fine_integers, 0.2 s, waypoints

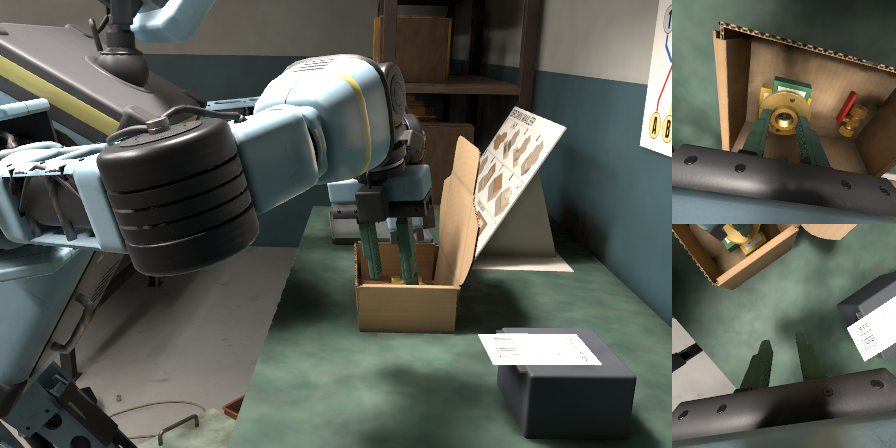R 496 -189 997, 18 10 -98, 93 -35 13, 30. L 542 -14 920, 16 0 -99, 2 100 0, 32. Base. Camera 422 -941 1253, 1 97 -26, 100 0 1
49591,-18897,99696,25522,17765,3193,3034,54162,-1429,92005,371,29830,14,3215,0,0,0

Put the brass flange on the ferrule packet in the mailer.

49572,-18901,99723,25521,17762,3203,3034,54176,-1386,91884,382,29830,12,0,8,0,1
